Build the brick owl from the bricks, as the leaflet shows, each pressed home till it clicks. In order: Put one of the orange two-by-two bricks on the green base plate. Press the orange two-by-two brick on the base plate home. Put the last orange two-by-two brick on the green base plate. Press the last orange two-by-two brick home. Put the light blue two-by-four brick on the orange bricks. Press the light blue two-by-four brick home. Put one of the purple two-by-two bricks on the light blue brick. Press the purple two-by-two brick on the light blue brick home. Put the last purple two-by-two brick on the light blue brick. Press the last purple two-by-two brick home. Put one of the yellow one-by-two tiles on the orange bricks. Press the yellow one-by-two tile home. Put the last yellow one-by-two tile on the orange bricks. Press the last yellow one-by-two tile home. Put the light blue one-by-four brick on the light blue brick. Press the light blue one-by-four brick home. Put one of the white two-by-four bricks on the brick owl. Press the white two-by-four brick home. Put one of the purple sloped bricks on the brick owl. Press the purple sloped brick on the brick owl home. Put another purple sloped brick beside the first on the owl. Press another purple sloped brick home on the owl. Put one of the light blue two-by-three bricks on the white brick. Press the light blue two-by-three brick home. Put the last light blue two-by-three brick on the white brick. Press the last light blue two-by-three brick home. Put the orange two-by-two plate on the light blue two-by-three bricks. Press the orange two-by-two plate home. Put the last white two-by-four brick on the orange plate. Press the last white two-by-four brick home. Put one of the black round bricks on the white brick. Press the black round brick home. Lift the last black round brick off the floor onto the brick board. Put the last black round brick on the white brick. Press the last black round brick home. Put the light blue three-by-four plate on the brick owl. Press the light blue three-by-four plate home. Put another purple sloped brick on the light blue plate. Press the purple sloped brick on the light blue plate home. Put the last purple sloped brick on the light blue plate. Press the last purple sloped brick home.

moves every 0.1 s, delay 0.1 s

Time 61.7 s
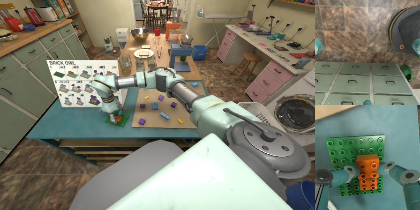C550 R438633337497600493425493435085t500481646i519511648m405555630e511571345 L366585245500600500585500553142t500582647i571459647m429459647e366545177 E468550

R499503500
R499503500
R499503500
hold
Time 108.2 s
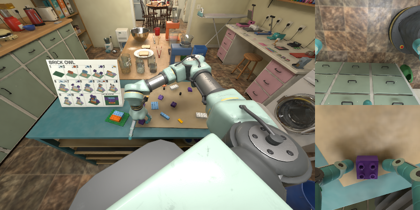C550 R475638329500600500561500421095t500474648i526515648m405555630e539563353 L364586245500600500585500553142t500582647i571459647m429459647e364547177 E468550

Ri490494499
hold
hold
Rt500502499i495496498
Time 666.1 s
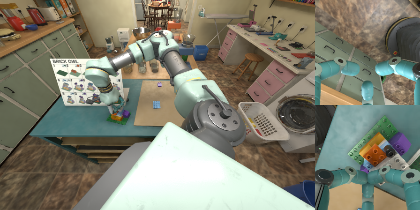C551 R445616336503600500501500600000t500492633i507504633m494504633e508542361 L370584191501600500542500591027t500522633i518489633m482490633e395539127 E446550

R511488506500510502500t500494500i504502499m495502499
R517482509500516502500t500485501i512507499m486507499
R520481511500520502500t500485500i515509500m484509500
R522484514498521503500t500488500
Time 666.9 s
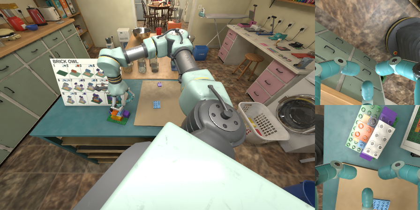C551 R455610344495600494537507593036t500474633i522513632m478513633e526543363 L370584191501600500542500591027t500522633i518489633m482490633e395539127 E446550

R521500521491520506500
R520500521491520506500
R520501521491520506500
R519501522492521506500
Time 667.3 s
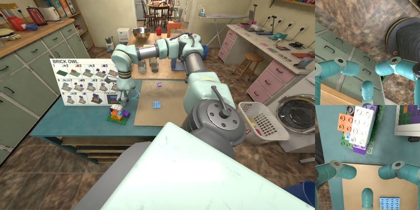C551 R461610350487598486555519581036t500474633i522513632m478513633e539547363 L370584191501600500542500591027t500522633i518489633m482490633e395539127 E446550

R520500522492521506500
R520500522492520506500
R519501521491520506500
R516504520491520507500
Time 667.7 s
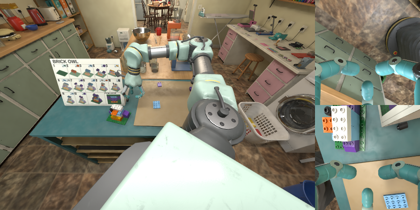C551 R466611357477596482570529565036t500474633i522513632m478513633e550549361 L370584191501600500542500591027t500522633i518489633m482490633e395539127 E446550

R511506519492519509500
R506510518493518511500
R502512518494518512500
R500513517495518513500
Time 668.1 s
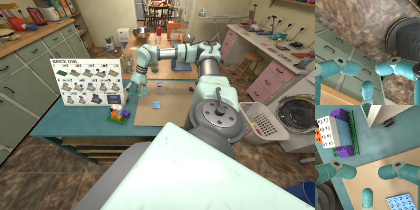C551 R468613363463591480578542547036t500474633i522513632m478513633e558552359 L370584191501600500542500591027t500522633i518489633m482490633e395539127 E446550

R499514516495518513500
R499514516495518514500
R499514516495518514500
R499514517495518514500
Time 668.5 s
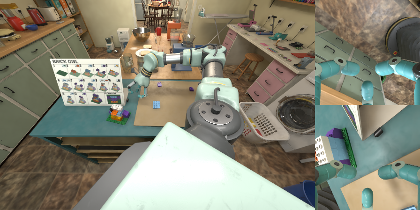C551 R467618368447583484578555529036t500474633i522513632m478513633e564555357 L370584191501600500542500591027t500522633i518489633m482490633e395539127 E446550

R498514516495517514500
R494516515495516514500
R488518513496514514500
R480519510497510513500
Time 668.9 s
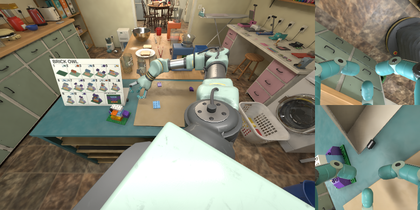C551 R465623374433574490573568512036t500474633i522513632m478513633e567557356 L370584191500600500542500591027t500522633i518489633m482490633e395539127 E446550

R474518506498506511500
R473516504499503509500
R477512502499501507500
R485507501e485507504
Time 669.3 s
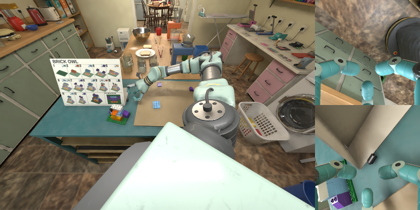C551 R456628376425566492565575507036t500474633i522513632m478513633e561562357 L369584192501600500542500591027t500522633i518489633m482490633e395539127 E446550

hold
R498500499
hold
hold
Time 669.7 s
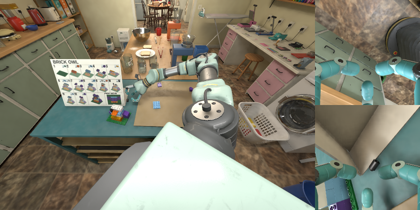C550 R451632380424564490564577508036t500474633i522513632m478513633e557564365 L372586193500600500539500592027t500522633i518489633m482490633e399540130 E446550

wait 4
R500498499
hold
hold
hold
Rt500508502i494496502m506497502
Rt500506507
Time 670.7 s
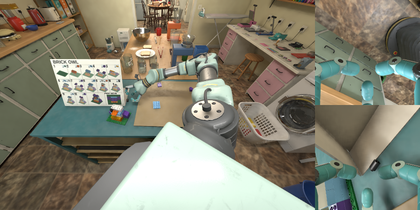C550 R451631380424564490564577508036t500474633i522513632m478513633e556564365 L371586193501600500539500592027t500522633i518489633m482490633e398540130 E446550

Rt500512501i495497503m505497503
Rt500519491i499500503m500500503
Rt500519491i502501504m498501504
Rt500517489i503502504m497502504
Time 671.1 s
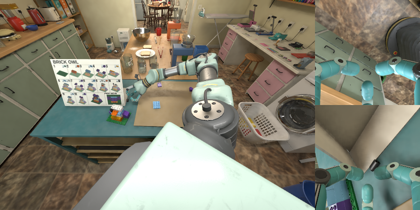C550 R451631380424564490564577508016t500493631i518510637m482511637e556564365 L371586193501600500539500592027t500522633i518489633m482490633e398540130 E446550

Rt500516489i503502504m497502504
Rt500515489i503502504m497502504
Rt500513490i503502504m496502504
Rt500512489i504502503m496502503
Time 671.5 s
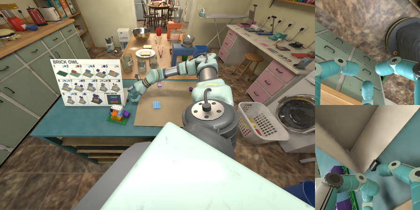C550 R451631380424564490564577508027t500513618i522513642m478513642e556564365 L371586193501600500539500592027t500522633i518489633m482490633e398540130 E446550

Rt500510490i504502503m496502503
Rt500506494i504502503m496502503
Rt500503498
Rt500501501
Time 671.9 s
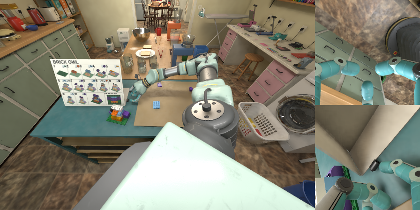C550 R451631380424564490564577508042t500525607i527515646m473516646e556564365 L371586193501600500539500592027t500522633i518489633m482490633e398540130 E446550

R500499499t500501502
R496504499t500500502
R490509498t500500503
R487512498t500500502
R487512497
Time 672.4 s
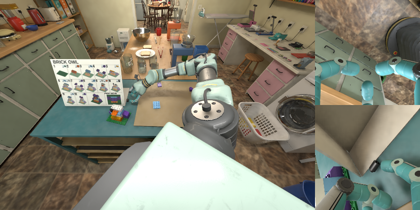C550 R449633380424564490564577508044t500525611i528516647m472516647e554566365 L371586193500600500539500592027t500522633i518489633m482490633e398540130 E446550

R489511498
R491509498
R493507498
R495504498
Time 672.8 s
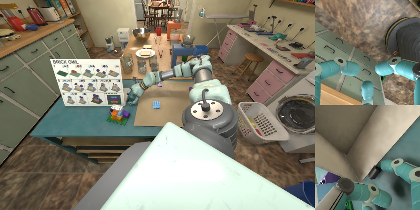C550 R446637379424564490564577508044t500525611i528516647m472516647e550568366 L372586193501600500539500592027t500522633i518489633m482490633e399540130 E446550

R498502499
hold
Rm501500500
Ri500501500
Rm501501499
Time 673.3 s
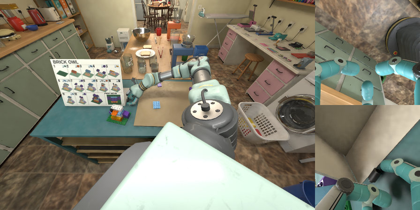C550 R445638379424564490564577508043t500526611i528515646m472515647e550569366 L371586193500600500539500592027t500522633i518489633m482490633e398540130 E446550

Ri500502500m501502499
Ri501503501
Rm500501501
Ri493498501m506496501
Ri492497501m506496502
Rm506495501
